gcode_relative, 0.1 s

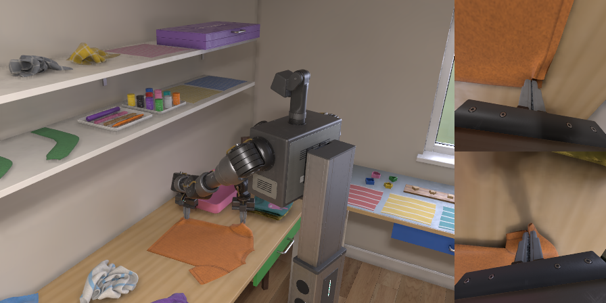R 378 -78 40, 1 -2 -100, -77 -64 1, 3. L 622 85 24, 6 -3 -100, 94 33 5, 1. Base. Camera -823 1249 1152, 65 -65 -38, -70 -71 2

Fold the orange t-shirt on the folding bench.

T1 G91 G1 X-1.6 Y7.4 Z10.2 A-0.4 B-0.6 C0.1 S0.0
T2 G91 G1 X-1.2 Y2.6 Z5.5 A-0.5 B-1.3 C0.0 S0.7
